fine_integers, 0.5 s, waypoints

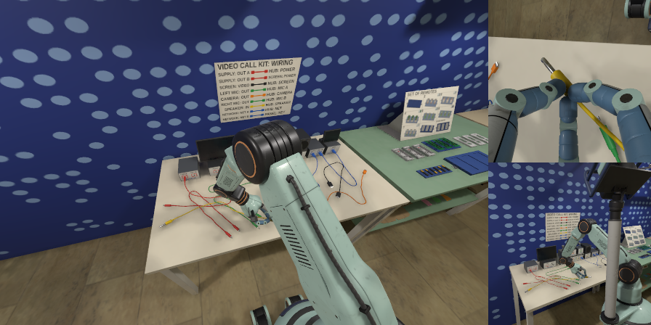R 357 4 66, -34 -64 -68, 32 61 -73, 4, tips 0 -13 148, 7 3 142, -8 3 143. Base. Head -14 44. Camera 52 190 731, 70 -17 -69, -24 -97 0
35747,423,6560,-6546,-26370,11407,354,0,-1316,14784,702,330,14250,-785,297,14284,0,0,0,-2442,7670

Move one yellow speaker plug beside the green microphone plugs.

36140,-7387,3183,-2284,-28106,12176,0,0,-1255,14760,-3,182,13839,-176,206,13980,8,1,-2,-2437,7673
